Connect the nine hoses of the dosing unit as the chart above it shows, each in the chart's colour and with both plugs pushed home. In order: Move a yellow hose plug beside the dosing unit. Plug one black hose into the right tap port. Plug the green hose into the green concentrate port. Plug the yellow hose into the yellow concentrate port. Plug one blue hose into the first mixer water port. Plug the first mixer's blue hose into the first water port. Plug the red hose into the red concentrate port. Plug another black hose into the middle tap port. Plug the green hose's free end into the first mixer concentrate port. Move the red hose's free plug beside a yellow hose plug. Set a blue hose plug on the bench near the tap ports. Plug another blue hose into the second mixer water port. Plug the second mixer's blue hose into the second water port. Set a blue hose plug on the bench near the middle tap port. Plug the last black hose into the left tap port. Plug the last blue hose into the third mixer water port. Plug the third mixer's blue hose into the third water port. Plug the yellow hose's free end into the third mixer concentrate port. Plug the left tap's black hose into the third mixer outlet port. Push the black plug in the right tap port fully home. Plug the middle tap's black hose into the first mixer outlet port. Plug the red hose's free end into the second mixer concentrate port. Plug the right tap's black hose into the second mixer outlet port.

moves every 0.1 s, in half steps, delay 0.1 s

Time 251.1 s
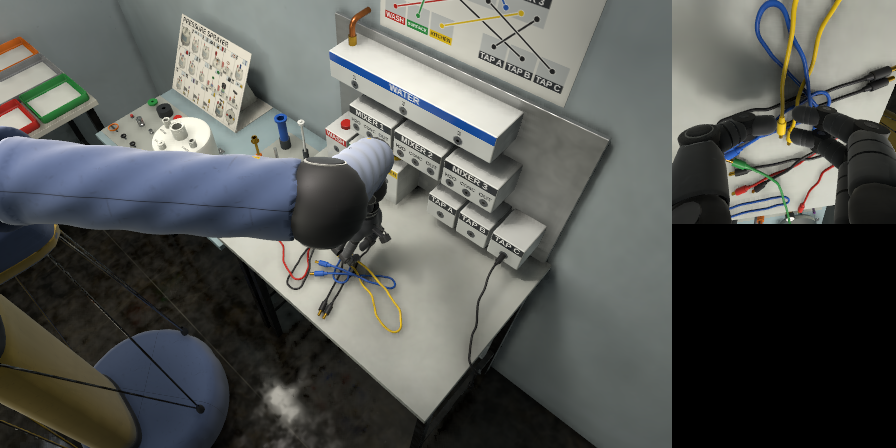C553 R502776431487599499424489436016t500480658i515518660m485518660e489621351

R504516490500500492500
R502518492500500492500
R500520492
R498520494500500496500
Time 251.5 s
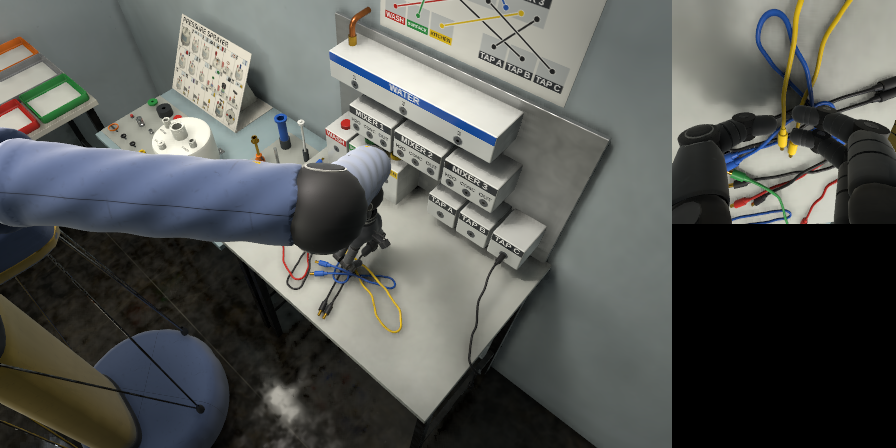C553 R504780430492600499423493436016t500480658i515518660m485518660e489623350

R500520496
R498516498
R498510500
hold
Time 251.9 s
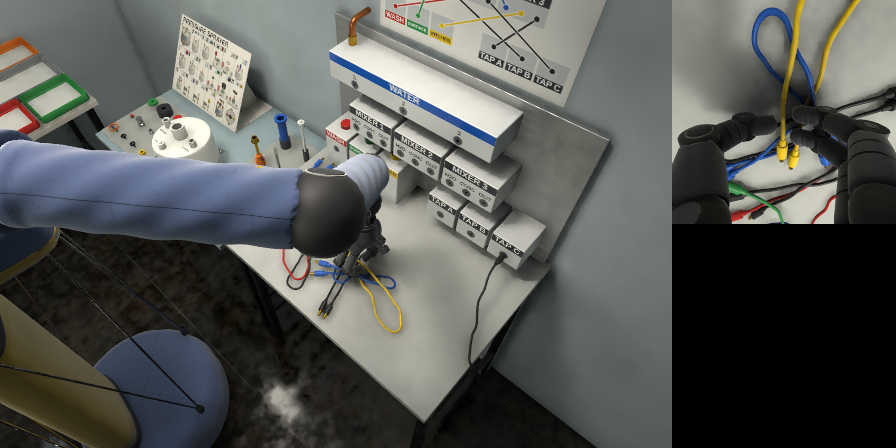C553 R504785429494600499423494436016t500480658i515518660m485518660e489626351

hold
hold
hold
hold
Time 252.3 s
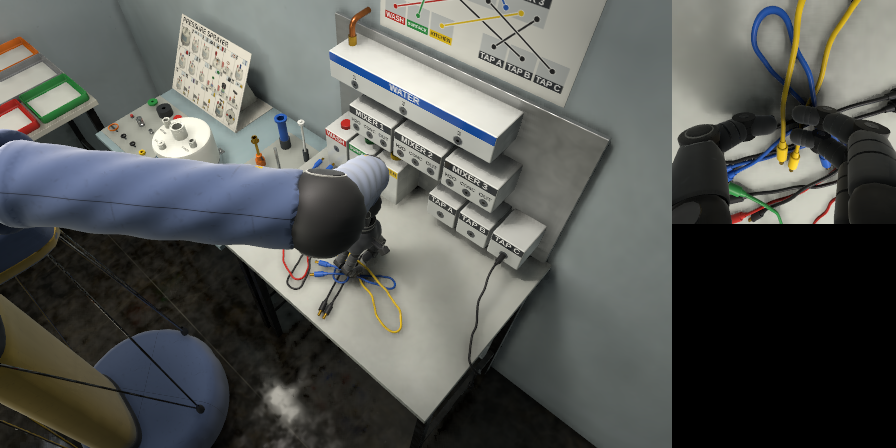C553 R504786429494600499423495436016t500480658i515518660m485518660e489626351

hold
Rt500505500i500495500m500495500
hold
Rt500505500i500495500m500495500
Rt500504500i500495500m500495500
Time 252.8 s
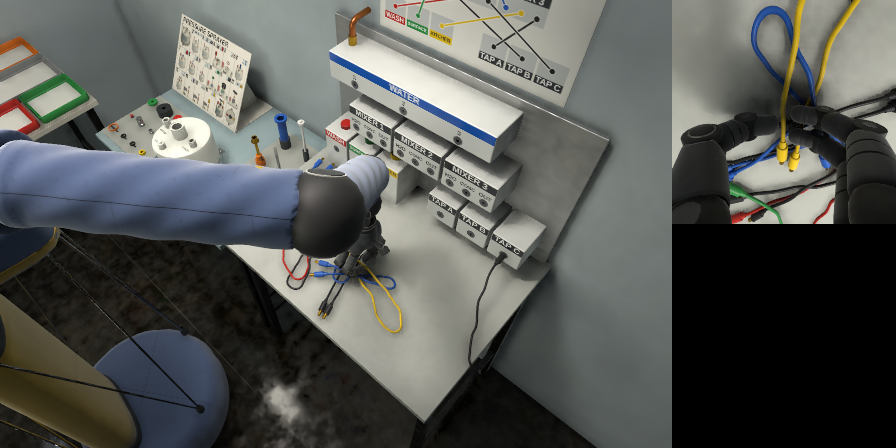C553 R504786429494600499423495436009t500483658i515515660m485515660e489626351

Rt500503500i500495500m500495500
Rt500503500i500495500m500495500
Rt500504500i500495500m500495500
Rt500504500i500495500m500495500
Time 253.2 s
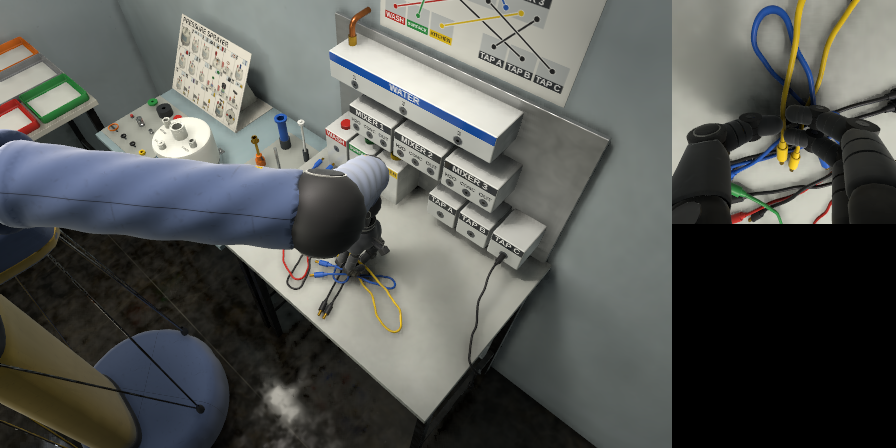C553 R504786429494600499423495436000t500487659i515510660m485510660e489626351

Rt500505500i500494500m500494500
Rt500501499i500498499m500498499
Rt500504497i500496497m500496497
Rt500506496i500494496m500494496
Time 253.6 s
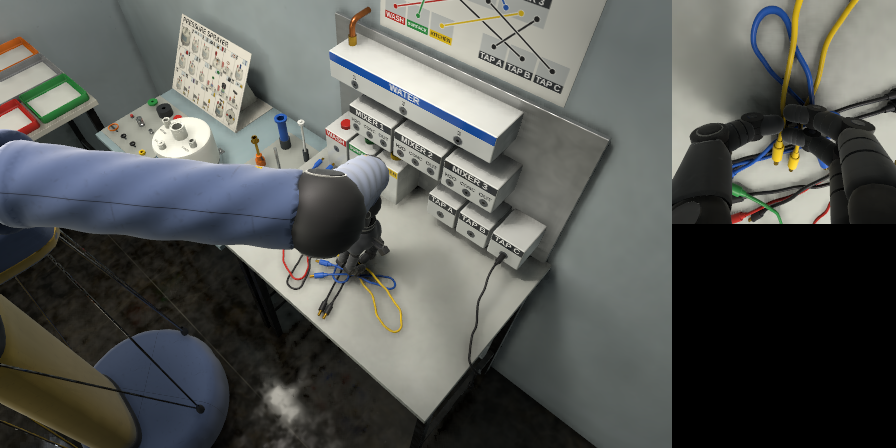C553 R504786429494600499423495436000t500488661i515508662m485508662e489626351

Rt500508496i500493496
hold
Rt500507496
hold
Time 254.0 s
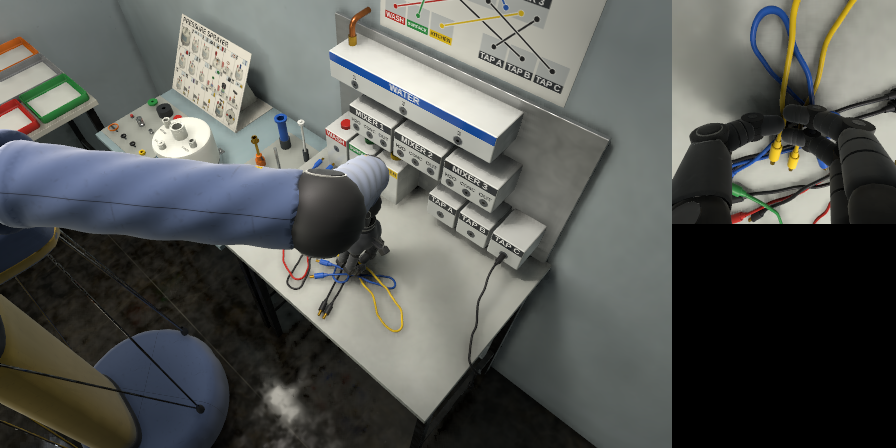C553 R504786429494600499423495436000t500489660i515508662m485508661e489626351

hold
R498494500
R498490500500502500500
R498486500502502500500
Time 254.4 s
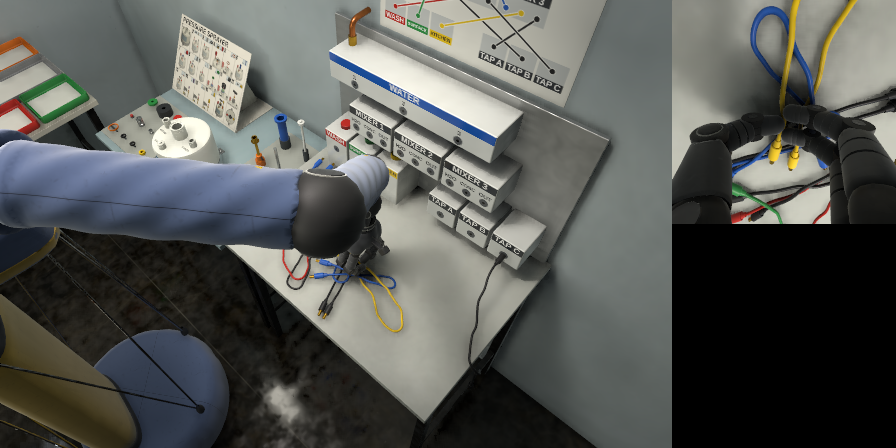C553 R504785429494600499423495436000t500489660i515508661m485508661e489626351

R500482500504502500500
R502476500504502500500
R502470500504504498500
R502468502504504498500
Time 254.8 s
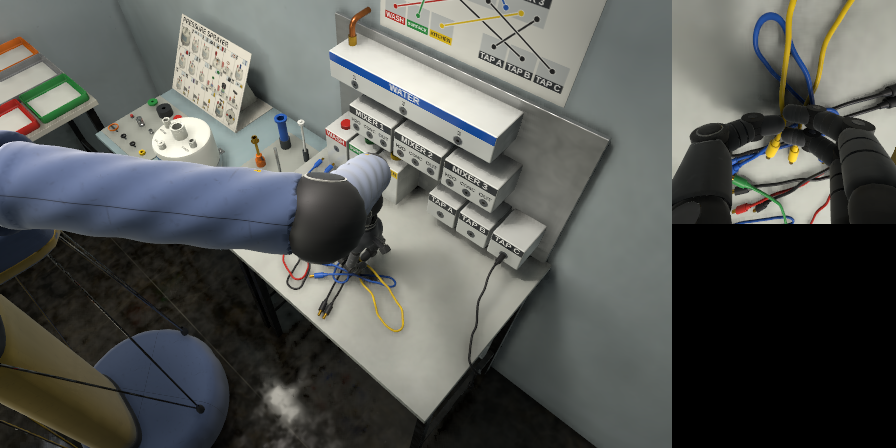C553 R505782429494600502422496438000t500489660i515508661m485508661e489625348

R502468504504504500500
R500474504504502500500
R500480502504502500500
R500484500
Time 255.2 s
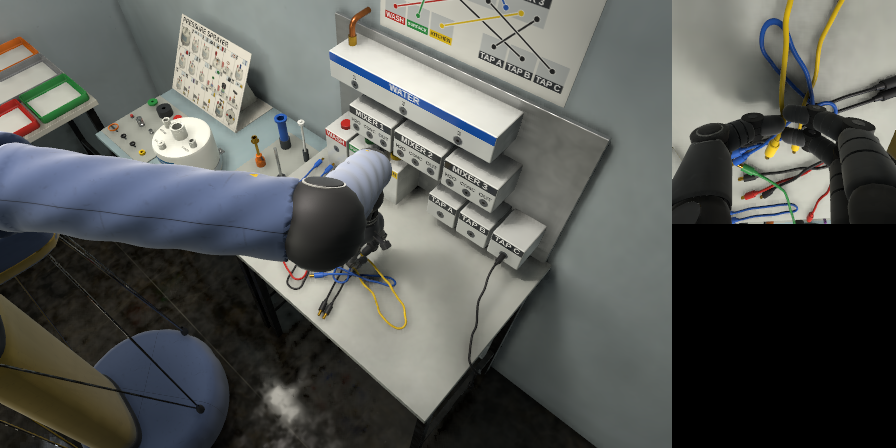C553 R505776429495600505421499439000t500489660i515508661m485508661e488622343

R500486498502502500500e500494498
hold
hold
hold
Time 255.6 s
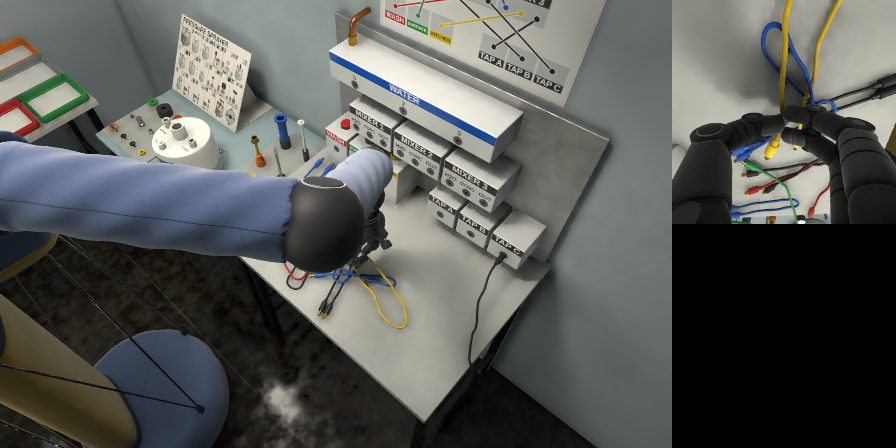C553 R506774429494600506420499440000t500489660i515508661m485508661e488620342

hold
R502496500500504500500
R506496502500508500500
R512496502500512498500
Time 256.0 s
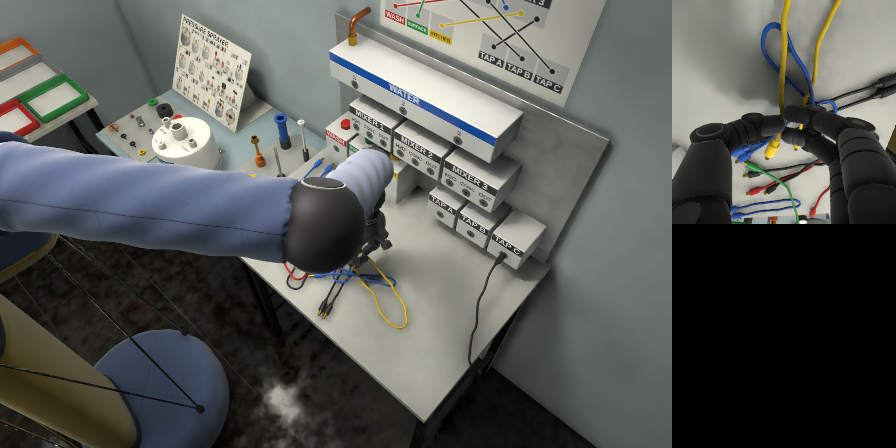C553 R506774429494600506419499442000t500489660i515508661m485508661e488620342

R518496500500514498500
R524498500502518500500
R530498501502524500500
R532496501500526500500
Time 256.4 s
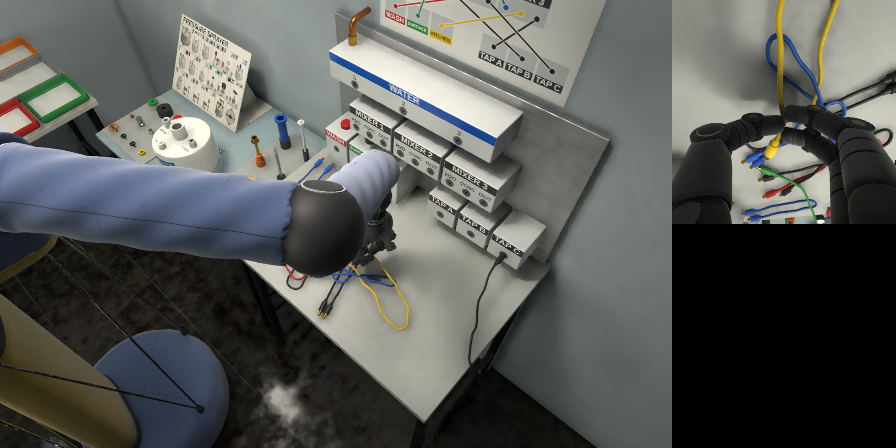C553 R511775429495600507412500452000t500489660i515508661m485508661e488621341

R530496501500524498500
R532498499500524498500
R532500499502526498500
R532504499502526498500
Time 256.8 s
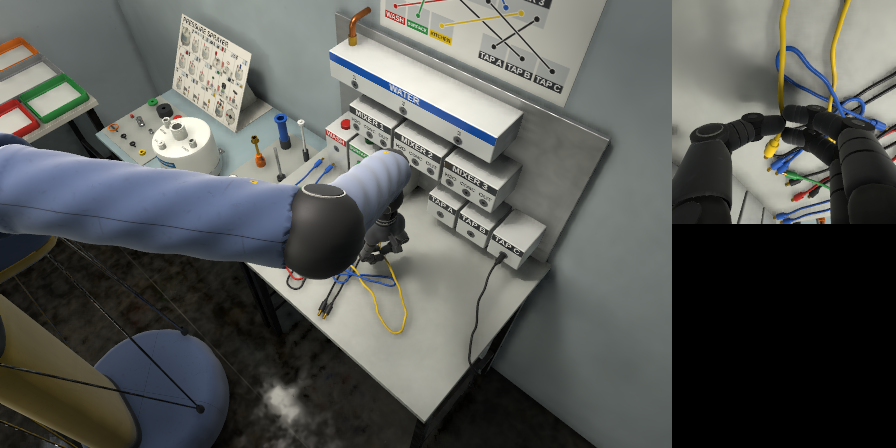C553 R519775430497600508405500469000t500489660i515508661m485507661e488623341

R532508497500524498500
R534510499500524500500
R532512499500526500500
R530516497500526498500e500520520
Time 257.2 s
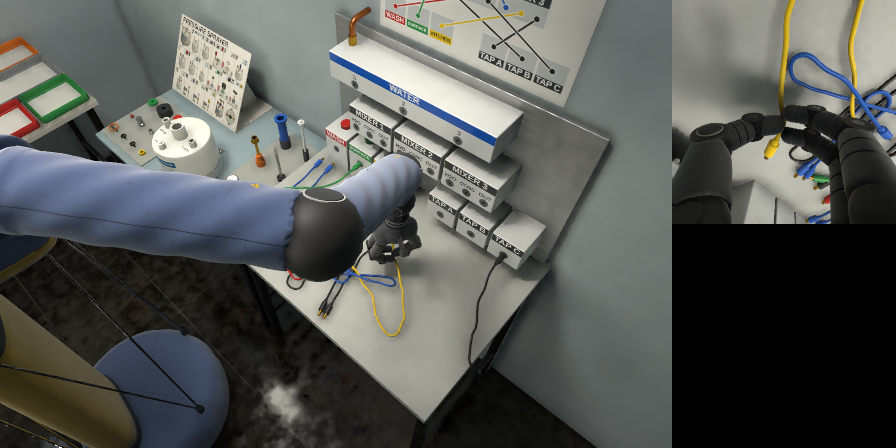C553 R526777429499600509401500488000t500489660i515508661m485507661e488626342

R530516497500524498500
R532520497500524498500
R532526497500524498500
R522530498500518498500
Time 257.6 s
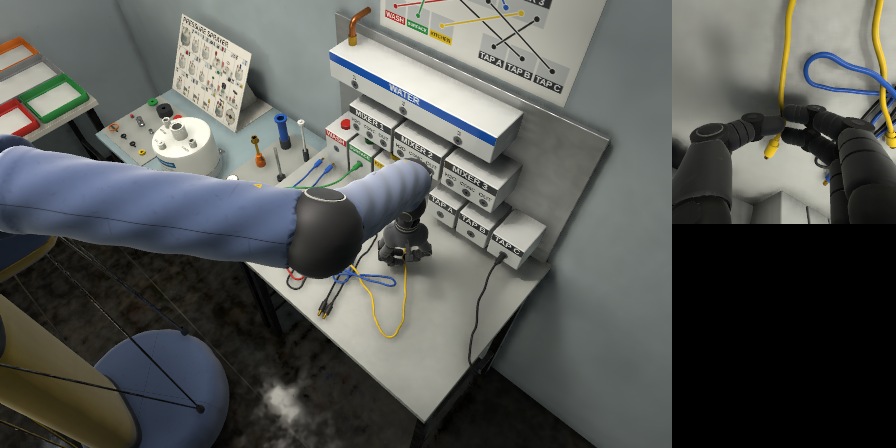C553 R534782429501600509400500506000t500489660i515508661m485507661e487630345

R510528500
R502522500500502500500
R498514500
hold
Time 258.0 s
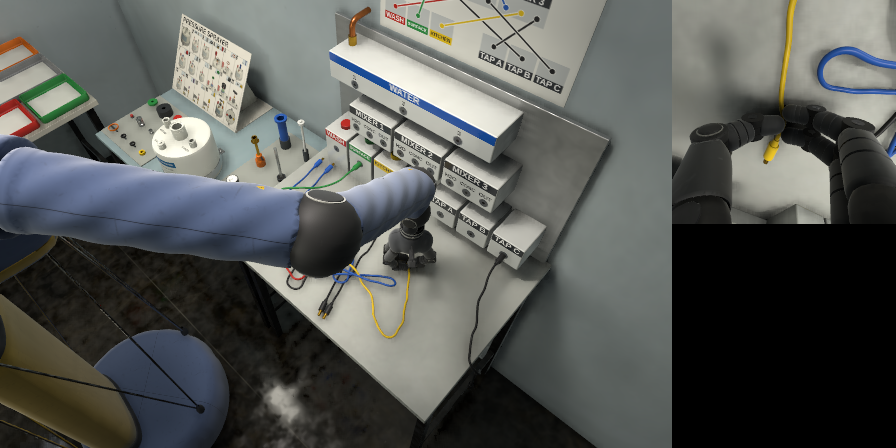C553 R536789429501600509401500512000t500489660i515508661m485507661e487635349

Rm500494497
R496498500
hold
hold
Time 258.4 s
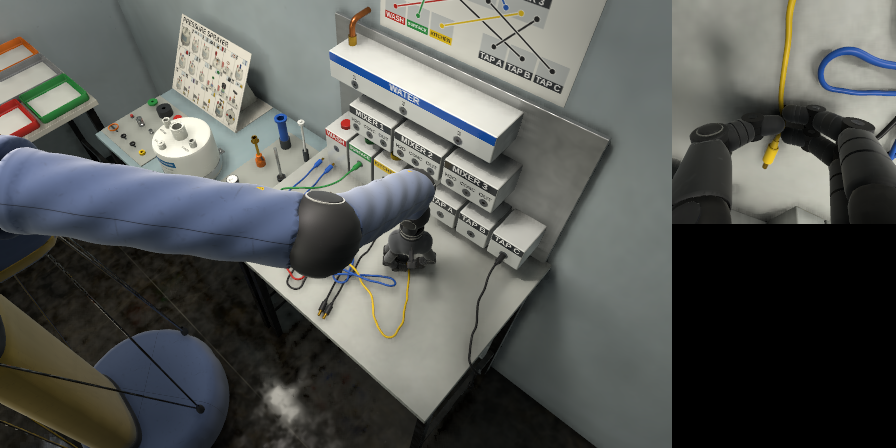C553 R536789429501600509401500512000t500489660i515507661m485507661e487636349

hold
Rt500505496i500496497m500496497
Rt500497498i500504499m500504499
Rt500489499i500513499m500513499
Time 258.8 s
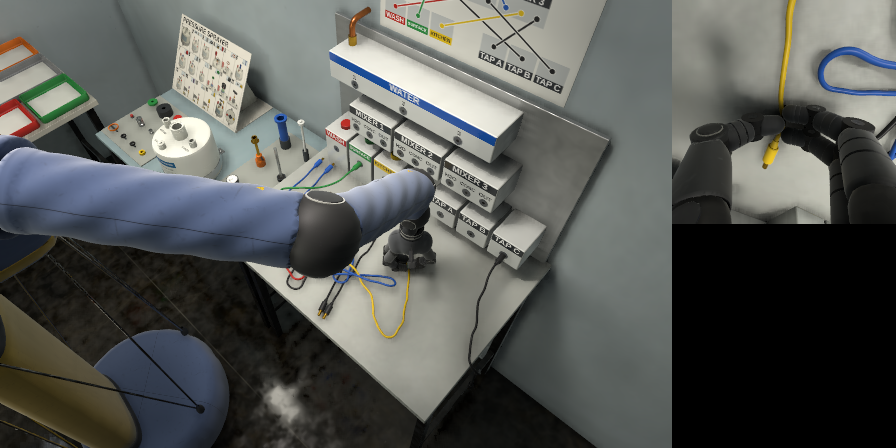C553 R536789429501600509401500512000t500489659i515507661m485507661e487636349

Rt500486500i500516500m500516500
Ri500513500
hold
Ri500504500
